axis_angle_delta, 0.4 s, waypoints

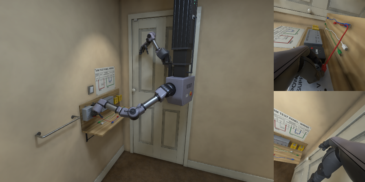R 513 -75 1560, 0 0 -100, 100 0 0, 96, tips 15 -12 123, 26 105 124, 5 106 125, -16 106 122, -40 102 103. L 621 598 957, 70 20 -69, -44 88 -19, 2, tips 15 -34 123, 21 -57 125, 5 -45 62, -12 -43 56, -28 -41 51. Base. Camera -589 1329 1532, 64 -73 -24, -76 -65 0

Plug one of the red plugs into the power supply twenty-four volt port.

right position: 0.2 0.1 0.2; rotation: 0.32 -0.95 -0.01 0.3
left position: 0.4 0.1 0.1; rotation: 0.22 -0.98 -0.01 0.6; gripper: 0.0; thumb: 0.4 -3.0 -1.3; index: -0.2 3.0 -1.6; middle: 0.0 0.1 0.1; ring: 0.0 0.1 0.0; little: 0.0 0.0 0.0
base: 0.0 0.0 0.0
